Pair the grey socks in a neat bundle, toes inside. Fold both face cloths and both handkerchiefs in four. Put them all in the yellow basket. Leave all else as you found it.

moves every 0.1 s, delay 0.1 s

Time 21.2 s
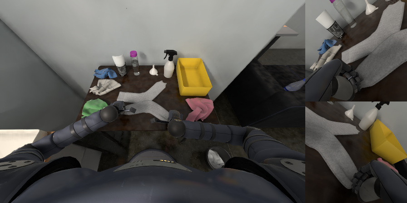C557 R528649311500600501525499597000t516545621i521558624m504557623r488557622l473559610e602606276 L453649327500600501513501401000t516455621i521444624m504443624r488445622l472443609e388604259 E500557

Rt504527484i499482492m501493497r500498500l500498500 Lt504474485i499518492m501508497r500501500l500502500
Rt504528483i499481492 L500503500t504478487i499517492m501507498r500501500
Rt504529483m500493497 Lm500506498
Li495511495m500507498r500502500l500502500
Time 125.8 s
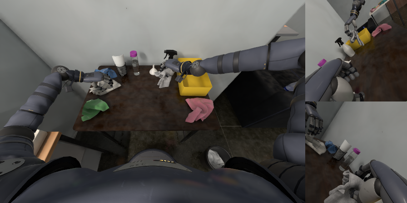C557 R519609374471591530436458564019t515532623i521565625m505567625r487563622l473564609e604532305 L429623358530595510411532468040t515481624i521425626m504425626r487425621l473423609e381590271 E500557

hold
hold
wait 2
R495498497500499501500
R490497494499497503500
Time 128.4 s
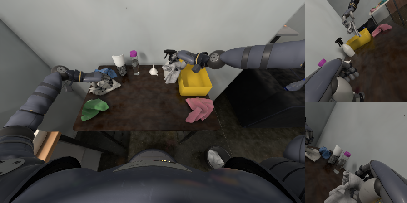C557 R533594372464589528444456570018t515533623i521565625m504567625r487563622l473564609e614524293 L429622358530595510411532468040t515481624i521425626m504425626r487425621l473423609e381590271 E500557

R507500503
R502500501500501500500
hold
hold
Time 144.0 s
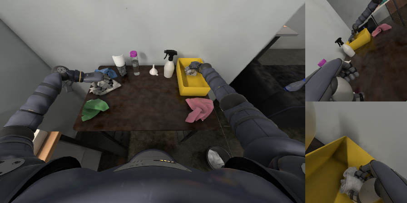C557 R581645420500596529501471596027t515526624i521568625m504568625r488567621l472569609e585589305 L429623358530595510411532468040t515481624i521425626m504425626r487425621l473423609e381590271 E500557

Rt500488500i500511500m499511500r500514500
Rt500489499i499511499m499511500r500513499l500507500 L500500500
Rt500497500i499505499m500506500r500503500
Rt500502500i500499500r500497500
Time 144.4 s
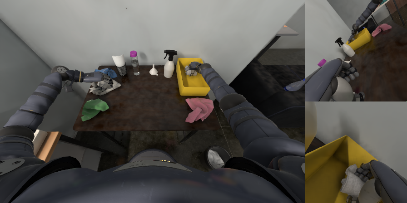C557 R580645420500596529501471596052t515514624i521580625m503581625r488582621l472579609e584589305 L429623358530595510411532468040t515481624i521425626m504425626r487425621l473423609e381590271 E500557

Rt500507500m501500500r500493501l500498500
Rt500511499i500496500m500497500
Rt501513499i500495500m500496500
Rt501510499i500495500m500496500r500498500l500499500
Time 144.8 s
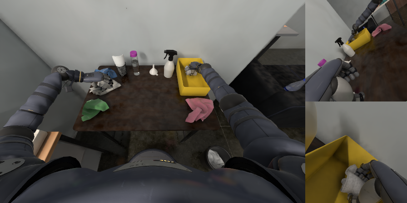C557 R580645420500596529501471596039t515524624i521577625m504579625r488576622l472577609e584589305 L429623358530595510411532468040t515481624i521425626m504425626r487425621l473423609e381590271 E500557

Rm500497500r500498500l500498500
Rt500499500i500499500m500499500r499500500l500501500
Rt499490501i500504500m500503500r500504500l500505500
Rt499485501i500507500m500505500r500507500l500508500
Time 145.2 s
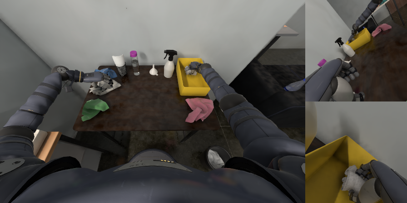C557 R580645420500596529501471596034t516527623i521575625m504577625r487575622l472577609e584589305 L429623358530595510411532468040t515481624i521425626m504425626r487425621l473423609e381590271 E500557

Rt499486501i500507500r500507500
Rm500503500r500506500
Rt500497500r500503500
Rr500501500
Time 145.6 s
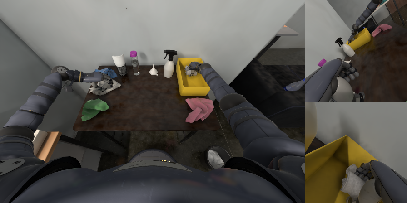C557 R580645420500596529501471596056t515512624i521582625m504582625r488583622l472584609e584589305 L429623358530595510411532468040t515481624i521425626m504425626r487425621l473423609e381590271 E500557

Rt500498500i500502500m500504500r500502500l501503500
R500497499
R500493498r500501500
R500488498m500500501
R501484497501499500500m500499500
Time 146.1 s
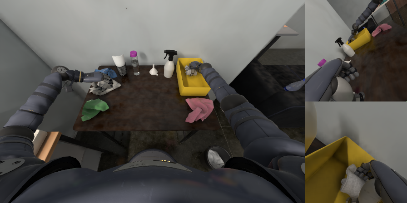C557 R580643419500596529501471596060t515510625i521584625m504586625r488585622l473587609e586589304 L429623358530595510411532468040t515481624i521425626m504425626r487425621l473423609e381590271 E500557

R501480496
R500479495m500499500
R500479494
R500479492
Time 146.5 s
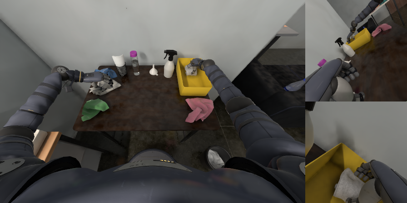C557 R580634417500595530500470595060t514510625i521584625m504585625r488585622l473587609e592590301 L429623358530595510411532468040t515481624i521425626m504425626r487425621l473423609e381590271 E500557

R499478489
R498477486499499500500
R497477482498498500500
R497475480498498500500
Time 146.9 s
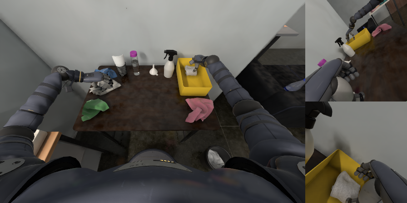C557 R580624412500596529499471596060t514510625i521584625m504585625r488585622l473587609e599589296 L429623358530595510411532468040t515481624i521425626m504425626r487425621l473423609e381590271 E500557

R497476478498498501500
R497478478498498501500
R497481482498498500500
R498486487498498500500
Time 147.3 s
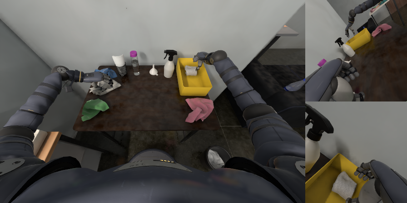C557 R578614403499596527497473596060t514510625i521584625m504585625r488585622l473587609e606588291 L429623358530595510411532468040t515481624i521425626m504425626r487425621l473423609e381590271 E500557

R499493493e507494498
hold
hold
hold
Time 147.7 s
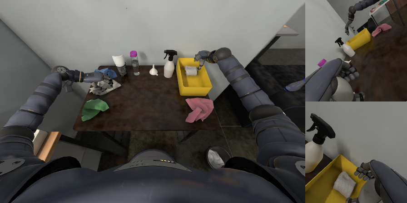C557 R578611400498597526495474597060t514510625i521584625m504585625r488585622l473587609e608587290 L429623358530595510411532468040t515481624i521425626m504425626r487425621l473423609e381590271 E500557

R499498492499501500500
R498496482497502500500r500498500l500498500
R497494473496502500500t501505500i500497500m500499500
R495494467496503500500t501502500i500498500m500498500
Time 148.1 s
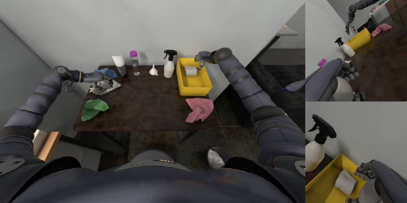C557 R578611396499597524497476597060t514510625i521584625m504585625r488584622l473586609e610587288 L429623358530595510411532468040t515481624i521425626m504425626r487425621l473423609e381590271 E500557

R495494463495505499500t501504500i500497500
R494495461495506500500t500502500i500497500m500497500r500497500l500497500
R494497461495507500500i500498500m500499500
R494498461495507500500t500507499i500496500m500498499
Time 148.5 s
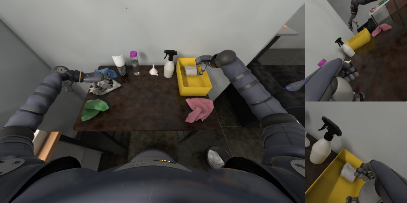C557 R575608378500599517505483598052t515514625i521580625m504582626r488582622l473583609e617587280 L429623358530595510411532468040t515481624i521425626m504425626r487425621l473423609e381590271 E500557

R493500462495508501500t500501500i500499500m500499500
R492502462494510501500t500505500i500497500m500497500
R492504462494512501500t500497500i500501500m500498500
R492505463495513501500t500501500i500498500m500496500r500496500l500497500e502502494
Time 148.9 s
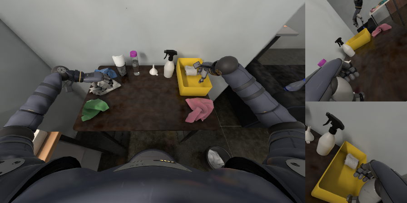C557 R572608363501599511516489598047t515517624i521578625m504580625r488580622l473582609e619588276 L429623358530595510411532468040t515481624i521425626m504425626r487425621l473423609e381590271 E500557

R492506463495514501500t500503500i500498500m500499500
R492507464495515501500t500508499i500496500m500499500r500497500
R492509465496515501500t500501500i500499500m500499500
R491510466496515501500t500501500i500497500m500496500r500496500l500496500
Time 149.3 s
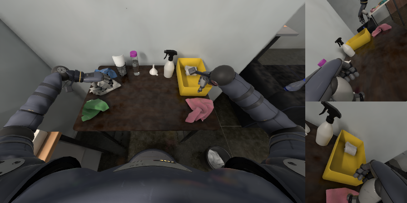C557 R568611344501600503540497592040t515522624i521575625m504578625r488577622l473579609e618592273 L429623358530595510411532468040t515481624i521425626m504425626r487425621l473423609e381590271 E500557

R491510467497515501500m500495500
R491510470498514500500t500502500i500499500m500501500e494507501
R490512472498514500500t500507499i500497500m500500499e507483511
R491514474499514500500t500501500i500499500m500499500e516461521
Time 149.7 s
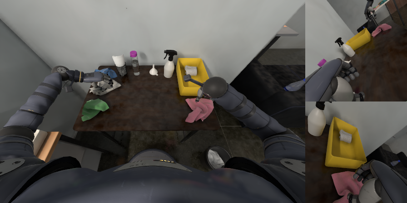C557 R564616330500600500559500581037t515522624i521573625m504575625r488573622l473575609e617592274 L429623358530595510411532468040t515481624i521425626m504425626r487425621l473423609e381590271 E500557

R494517476499513500500t500504500i500497500m500496500e513458523
R495517479499512500500t500497501i500501500m500501501e505465523
R495514483499510500500t500497500m500499500e499475520
R496511488499507500500e497484515
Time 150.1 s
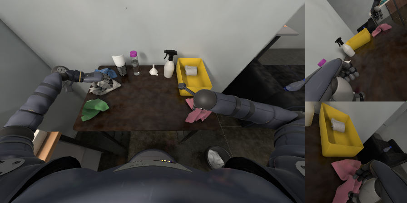C557 R562622321500600500572500569032t515525624i521571625m504573625r488573622l473575609e621579281 L429623358530595510411532468040t515481624i521425626m504425626r487425621l473423609e381590271 E500557

R498507494499504500500t500498500e498493508
Re500497503
hold
hold
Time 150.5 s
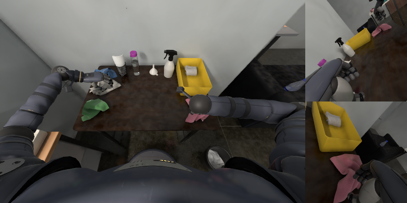C557 R561625318500600500577500564036t515521624i521572625m504572625r488573622l473575609e620575285 L429623358530595510411532468040t515481624i521425626m504425626r487425621l473423609e381590271 E500557

R499506498500501500500
R499513497500503500500
R499518496500504500500
R498522496500504501500t500504500i500496500m500496500r500496500l500496500
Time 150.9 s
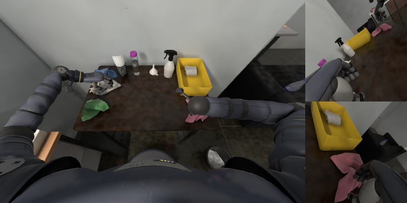C557 R560629317500600500579500562036t515521624i521572625m504572625r488573622l473575609e618578285 L429623358530595510411532468040t515481624i521425626m504425626r487425621l473423609e381590271 E500557

R498524497500504500500i500498500m500499500
R499523497500503500500t500508499i500496500m500499500
R499520498t500501500i500499500
R500518499501501500500t500504499i500497500m500498500
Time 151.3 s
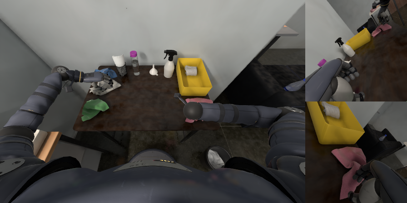C557 R560639315500600499582501558028t515527624i521569625m504571625r488569622l473571609e617583284 L429623358530595510411532468040t515481624i521425626m504425626r487425621l473423609e381590271 E500557

R500515499t500499500i500499500m500499500r500497500l500496500e498504500
R500512500500500500500t500504500i500497500m500499500r500496500l500495500e499501501
R500508501t500498501i500501500m500499500r500501500l500501500
R500505500l500503500
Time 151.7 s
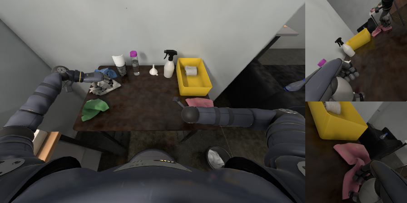C557 R560645315500600500582500557025t515528624i521567625m504569625r488566622l473567609e616584284 L429623358530595510411532468040t515481624i521425626m504425626r487425621l473423609e381590271 E500557

hold
Rt500498500
R500501500
Rm500499501
hold
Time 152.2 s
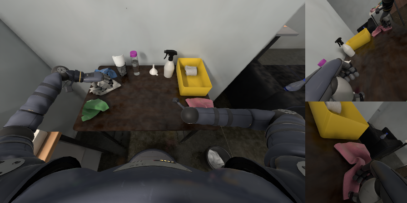C557 R560646315500600500582500557028t515525624i521568625m504569625r488569622l473571609e616584284 L429623358530595510411532468040t515481624i521425626m504425626r487425621l473423609e381590271 E500557

R500504500
R500506500m500499500
R499506499
hold
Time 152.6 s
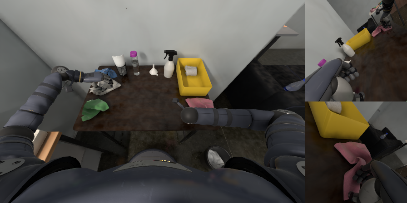C557 R560647316500600500582500557028t515525624i521567625m504568625r488569622l473571609e616585284 L429623358530595510411532468040t515481624i521425626m504425626r487425621l473423609e381590271 E500557

Ri501502501
R500503499
hold
hold
Ri500502500
R500502500
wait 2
Rt500503500i500499500m500497500r500497500l500497500
Rt500505499m500499500r500493500l500494500
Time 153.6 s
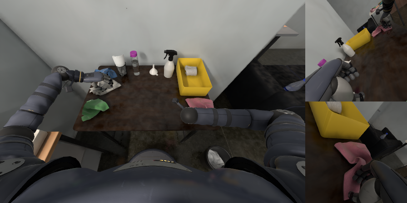C557 R560647316500600500582500557027t515526624i521568625m504568625r488569622l472570609e616585284 L429623358530595510411532468040t515481624i521425626m504425626r487425621l473423609e381590271 E500557

Rt500502500i500498500m500498500r500497500l500498500
R500503499t500504499i500498500r500495500l500495500
Rt501508498i500496499m500497499l500497500
Rt501513497i499494499m500496499
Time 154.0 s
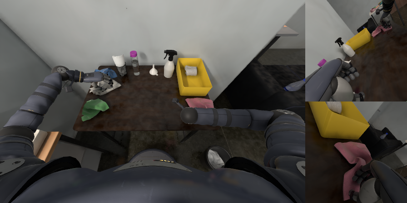C557 R560647316500600500582500557019t515531623i521565625m504566625r488562622l472565609e616585284 L429623358530595510411532468040t515481624i521425626m504425626r487425621l473423609e381590271 E500557

Rm500496499
Rt500507498i500496499m500496500r500499500l500499500
Rt500504499i500497499m500496500r500498500l500497500
Rt500503499i500497499r500497500
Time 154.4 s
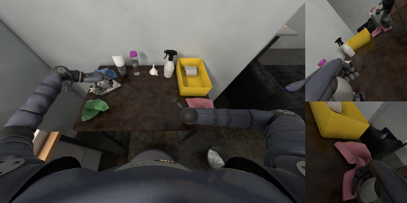C557 R560647315500600500582500557003t516542621i521559623m504562624r488560622l472562609e616585284 L429623358530595510411532468040t515481624i521425626m504425626r487425621l473423609e381590271 E500557

Rm500497500
Rt500502500i500498500l500498500
R500503499r500499500
Rt500502500i500498500m500498500r500499500
R500502499i500498500m500497500r500498500l500498500
Rt500503499i500498500
Ri500497499r500498500
Rm500498500l500499500
Rt501503499r500498500
hold
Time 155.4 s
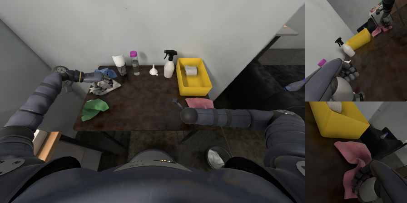C557 R560647315500600500582500557000t516545621i521555623m504557624r488554622l472557609e616585284 L429623358530595510411532468040t515481624i521425626m504425626r487425621l473423609e381590271 E500557

Rl500499500
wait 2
R500500499500500500500
R500497499501500499500
R498494499502500497500m500499500
R495493498502501497500t500503499e492501509
R490493496503502496500t500498500i500501500m500502500r500503500l500503500e484485529
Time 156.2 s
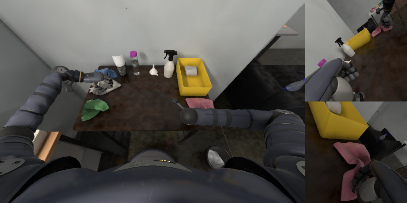C557 R559646315502600502582497557000t516545621i521556623m504556624r488554622l472557609e615586284 L429623358530595510411532468040t515481624i521425626m504425626r487425621l473423609e381590271 E500557

R487494496503503495500t499491502i500504501m500505501r500507500l500506500e473468547
R489495497503504495500t499478504i500515502m500515502r500517500l499514500e469467545
R493497498503503495500t499477503i500517501m500516501l500514500e471474534
R497502499502502496500i500513501l500511500e480488519
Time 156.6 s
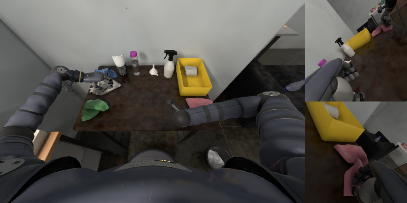C557 R555643313510599507584488553019t515531624i521565625m504566625r488566622l471566610e602573303 L429623358530595510411532468040t515481624i521425626m504425626r487425621l473423609e381590271 E500557

R500507499501501497500r500506500l501508500
R501509499501500498500
R500508500
R499505500500500499500
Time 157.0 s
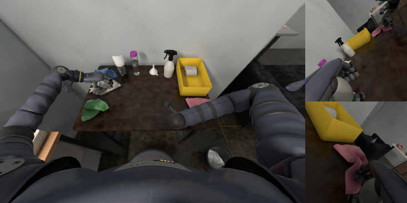C557 R554646313514599509584483552039t515520624i521574626m504574625r488574622l472577609e599574305 L429623358530595510411532468040t515481624i521425626m504425626r487425621l473423609e381590271 E500557

hold
hold
hold
R500501500
R500503500
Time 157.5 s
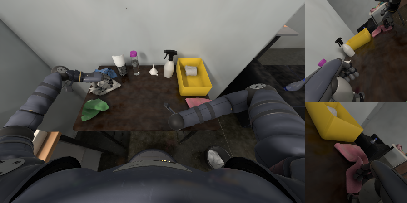C557 R554647313515599509584483552040t515519624i521574626m504574625r488575622l472577609e598575305 L429623358530595510411532468040t515481624i521425626m504425626r487425621l473423609e381590271 E500557

R500503500
R500503500
hold
hold
Rt501499501
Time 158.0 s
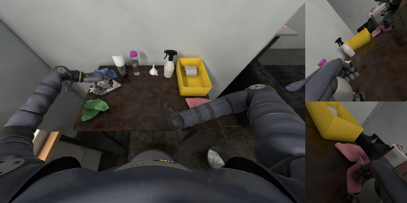C557 R554648313514599509584483552039t514520624i521574626m504574625r488575622l472577609e598575305 L429623358530595510411532468040t515481624i521425626m504425626r487425621l473423609e381590271 E500557

R501502500
Rm500500501
hold
Rt502498500
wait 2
Rt501503500i500498500m500498500r500493500l500493500
Rt501509499i500495499m500497499
R500501500t501514498i500493499m500495499
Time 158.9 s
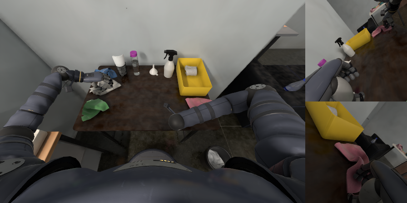C557 R554648313514599509584483552036t515522624i521572625m504573626r488570622l472572610e598575305 L429623358530595510411532468040t515481624i521425626m504425626r487425621l473423609e381590271 E500557

Rt501515497i500493499m500495499r500497499l500497500
R500501500t501510498i500494499m500495499r500497499l500497500
R500502500t500507498i500495499m500495499r500496500l500496500
Rt500504499i500496499r500496500
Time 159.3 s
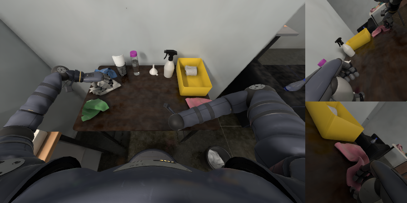C557 R554648313515599509584483552016t516536622i521565624m504568625r488566621l472568610e598575305 L429623358530595510411532468040t515481624i521425626m504425626r487425621l473423609e381590271 E500557

Rt500501500i500498500m500497500l500497500
R501501500t500497501r500497500l500497500
Rt500495502i500502501
R500502500t499495502r500498500
Rt499496502r500498500l501499500
Rt500497501m500499501
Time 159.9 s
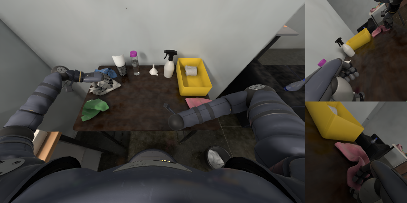C557 R554648313515598509584483552015t516534623i521564625m504565624r488561622l472563610e598576305 L429623358530595510411532468040t515481624i521425626m504425626r487425621l473423609e381590271 E500557

Rt500496501l500499500
R500503499r500499500
Rl500499500
R500502500t499500500i500499500m500498500
Rt500502500i500497500
Rt500507498i500495499m500497499
R500503499t501509498i500495499m500496499r500499500l500499500
Rt501508498i500495499m500495499
Rr500499500l500499500
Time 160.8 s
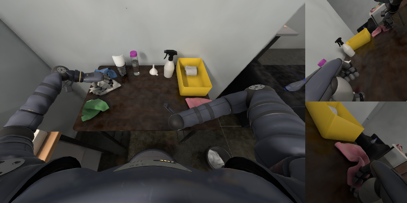C557 R554649313515598509584483552008t516539622i521559624m504564625r488560622l473562610e598576305 L429623358530595510411532468040t515481624i521425626m504425626r487425621l473423609e381590271 E500557

Rt500504499r500499500l500498500
Ri500497499m500496499r500498500
Rm500496499l500498500
Rt500504498m500495499
R500503500r500499500
Rt500504499
hold
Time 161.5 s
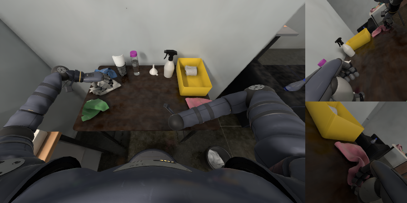C557 R554649314515598509584482552001t516543621i521558624m504560624r488556621l472559609e598576305 L429623358530595510411532468040t515481624i521425626m504425626r487425621l473423609e381590271 E500557

Ri500496499
Rl500499500
R500502499
Rt501504498r500499500
hold
R500500500
R500497500
R500494500500499501500
R500490500500498501500
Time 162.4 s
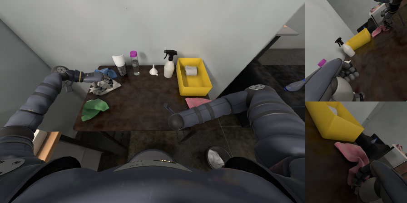C557 R554648313515599509584483552000t516543621i521557624m504558624r488555621l472558609e599575305 L429623358530595510411532468040t515481624i521425626m504425626r487425621l473423609e381590271 E500557

R499487500e501488504
R499485501501498500500e498484507
R497483502501496500500e498483507
R496482502500494499500e496482508
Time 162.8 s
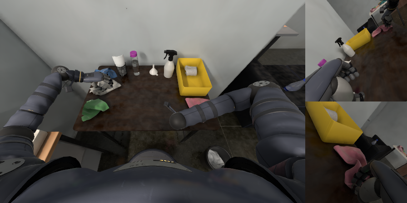C557 R554643314514599510582483554000t516544621i521557624m504557623r488555621l472558609e599571306 L429623358530595510411532468040t515481624i521425626m504425626r487425621l473423609e381590271 E500557

R495481503501492498500m500499500e493481509
R495482503501492498500e494481508
R496486502501494498500e494486506
R497491501501496499500i499496499l500499500e496491504
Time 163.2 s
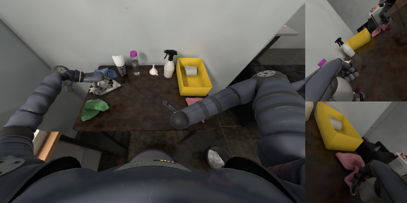C557 R552634315514598513575481563000t516544621i521557624m504557623r488555621l472558609e597562310 L429623358530595510411532468040t515481624i521425626m504425626r487425621l473423609e381590271 E500557

Rt501504499
hold
hold
Ri500495499r500499500
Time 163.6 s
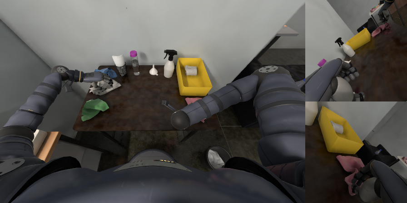C557 R551632315515598514573480565000t515544621i520557624m504557623r488555621l472557609e596560311 L429623358530595510411532468040t515481624i521425626m504425626r487425621l473423609e381590271 E500557

R501499501500498500500t501504499m500499501l500499500
R502498501499495501500
R504496501499492501500t501504499i500496498m500498500r500499500
R500500500500500500500t499491503i500503501m500502501r500503500l500503500
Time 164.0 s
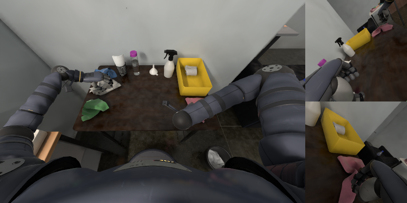C557 R552631316513598514570481569000t516545621i521555624m504556624r488554621l472556609e597559310 L429623358530595510411532468040t515481624i521425626m504425626r487425621l473423609e381590271 E500557

Rt500496502i500500501m500501500l500502500
Rt500502500i500497499m501500500r500504500l500503500
Rt501509497i500494498m500497499r500502500
Rt501509497i500495498
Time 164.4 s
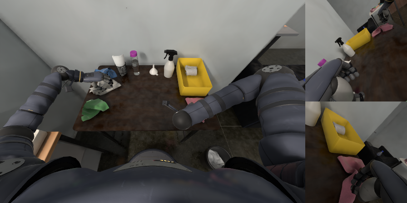C557 R551632316514598514571480568000t515544622i521554624m504556624r488558621l472559609e597559310 L429623358530595510411532468040t515481624i521425626m504425626r487425621l473423609e381590271 E500557

Rt500493502i500503501m500502501
hold
Re504506497
hold
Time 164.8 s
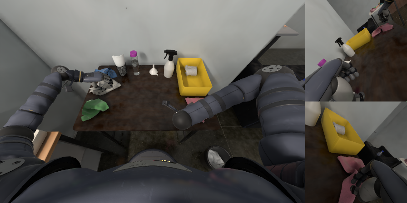C557 R551632316514598514571480568003t515538624i521557625m504557625r488558621l472559609e597559310 L429623358530595510411532468040t515481624i521425626m504425626r487425621l473423609e381590271 E500557

hold
hold
hold
R501499500500497500500t500493500i500506500m500506500r500506500l500507500
R503497501499494501500t500487500i500512500m500512500r500510500l499512500
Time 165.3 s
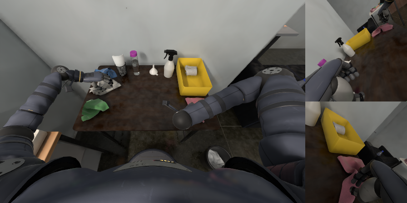C557 R551631316514598514570480568006t515537624i521557625m504558625r488558621l472559609e599560309 L429623358530595510411532468040t515481624i521425626m504425626r487425621l473423609e381590271 E500557

R505496501498491501500r500510500
R506495502497488501500t500497500i500503500m500502500r500503500l501502500
R507495503497486502500t500495500i500505500m500504500r500506500l501505500
R508495503497485502500m500504500
